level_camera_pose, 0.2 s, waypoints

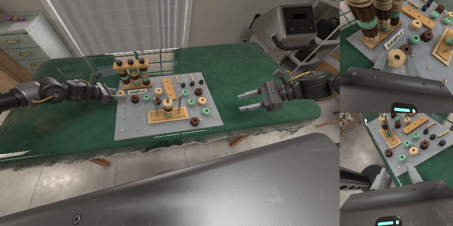R 306 423 322, -75 65 16, 20 0 98, 54. L -265 520 453, 60 64 48, 62 0 -78, 45. Camera 597, 0 84 54, 100 0 0
R577606330425565516520500598054 L434630363560564548562500422045

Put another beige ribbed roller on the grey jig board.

L434635363560564548562500422043
